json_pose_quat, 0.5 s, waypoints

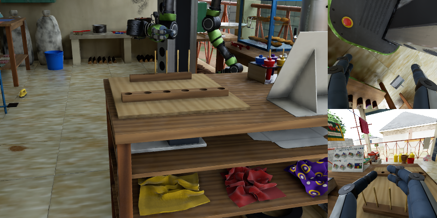R 475 -523 1006, 98 -20 -3, -20 -98 -1, 21, tips 0 -20 146, 12 19 147, -12 19 147. L 37 205 525, -38 -14 -91, -86 -31 41, 126, tips 0 75 145, 12 -74 147, -12 -74 146. Base. Camera 1647 -1392 1179, -76 55 -33, 59 81 1
{"right": {"position": [0.475, -0.523, 1.006], "rotation": [0.067, 0.715, -0.075, 0.692], "gripper": 0.021, "thumb": [0.000, -0.020, 0.146], "index": [0.012, 0.019, 0.147], "middle": [-0.012, 0.019, 0.147]}, "left": {"position": [0.037, 0.205, 0.525], "rotation": [0.170, 0.802, -0.560, -0.119], "gripper": 0.126, "thumb": [0.000, 0.075, 0.145], "index": [0.012, -0.074, 0.147], "middle": [-0.012, -0.074, 0.146]}, "base": [0.000, 0.000, 0.000]}

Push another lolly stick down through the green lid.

{"right": {"position": [0.448, -0.582, 0.939], "rotation": [0.077, 0.716, -0.081, 0.689], "gripper": 0.022}, "left": {"position": [0.037, 0.206, 0.525]}}
